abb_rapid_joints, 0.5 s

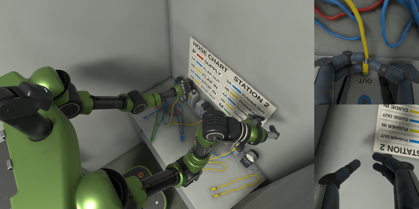R joints 1 42 130 -38 -101 -118, 643 -296 609, 82 0 -57, -15 97 -21, 24, tips 0 -21 145, 12 20 147, -12 20 147. L joints -2 40 35 -42 -74 -77, 697 273 36, 9 0 -100, 4 100 0, 5, tips 0 11 128, 12 -10 130, -12 -12 130. Torso joints 723. Base. Camera 212 -380 1277, 22 48 -85, 83 -54 -10
T_ROB_R: MoveAbsJ [1.1,41.7,129.6,-38.1,-100.7,-118.2], vmax, fine, tool0;
T_ROB_R: g_MoveTo 23.6;
T_ROB_R: Set_thumb [0.0,-21.0,145.5];
T_ROB_R: Set_index [11.5,19.9,147.0];
T_ROB_R: Set_middle [-11.5,19.6,146.9];
T_ROB_L: MoveAbsJ [-1.7,40.1,35.3,-41.9,-74.5,-77.1], vmax, fine, tool0;
T_ROB_L: g_MoveTo 5.0;
T_ROB_L: Set_thumb [0.0,11.0,127.8];
T_ROB_L: Set_index [11.5,-10.3,130.3];
T_ROB_L: Set_middle [-11.5,-11.9,130.4];
Set_torso [722.6];
Set_base [0.0,0.0,0.0];

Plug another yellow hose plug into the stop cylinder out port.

T_ROB_R: MoveAbsJ [1.1,41.7,129.7,-38.1,-100.8,-118.2], vmax, fine, tool0;
T_ROB_R: g_MoveTo 23.8;
T_ROB_R: Set_thumb [0.0,-20.9,145.4];
T_ROB_R: Set_index [11.5,19.5,147.0];
T_ROB_R: Set_middle [-11.5,19.7,146.9];
T_ROB_L: MoveAbsJ [-1.8,39.0,37.7,-41.6,-75.4,-77.8], vmax, fine, tool0;
T_ROB_L: g_MoveTo 0.0;
T_ROB_L: Set_thumb [0.0,-3.4,118.1];
T_ROB_L: Set_index [11.5,1.3,123.4];
T_ROB_L: Set_middle [-11.5,1.2,123.2];
